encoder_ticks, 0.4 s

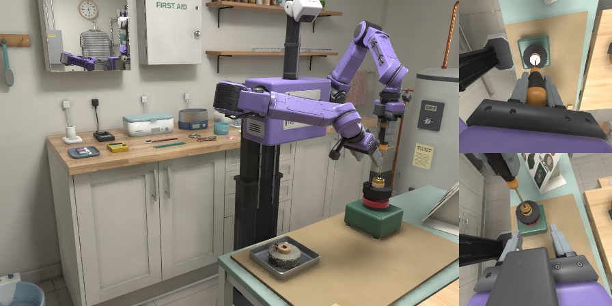R joints 109 51 69 108 -32 -55 -36, 485 -56 307, 1 71 -71, 100 -2 0, 60. L joints 157 5 34 103 0 -73 -49, 453 72 358, 1 1 -100, 95 -32 1, 30. Torso joints 807. Base. Camera 1137 -1088 657, -77 56 -29, 58 81 2
3293,2629,2837,3280,1682,1423,1643,60,3832,2110,2430,3215,2048,1222,1495,30,807,0,0,2048

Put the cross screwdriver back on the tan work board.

3293,2628,2837,3279,1682,1422,1643,60,3843,2091,2415,3213,2074,1228,1556,21,807,0,0,2048
